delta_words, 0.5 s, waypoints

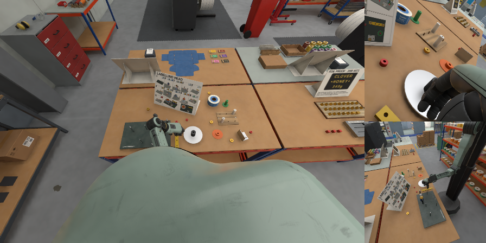R -53 853 402, 0 100 1, 97 0 25, 44, tips 19 23 148, 30 86 150, 8 85 150, -13 48 79. Base. Head -26 59. Camera 943, 0 86 51, 100 0 0

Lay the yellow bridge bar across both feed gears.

R right 7 down 48 near 10 cw 12 close 10t500505500i501498500m500500500r500500499
